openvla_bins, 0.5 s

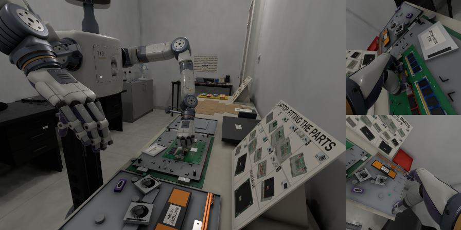R -186 43 348, -3 95 30, 94 13 -32, 96, tips 15 -12 123, 21 106 124, 4 106 125, -13 107 122, -28 104 102. L 50 162 750, 10 96 24, 29 -26 92, 9, tips 17 -30 107, 18 -62 108, 6 -44 67, -10 -41 59, -22 -41 54. Base. Camera 380, 3 -95 -30

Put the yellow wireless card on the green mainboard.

128 128 128 128 128 128 255 128 128 128 128 128 128 128 128 128 128 128 128 128 128 128 128 128 128 128 128 128 43 128 133 130 127 121 129 128 128 128 128 128 128 128 128 128 128 128 128
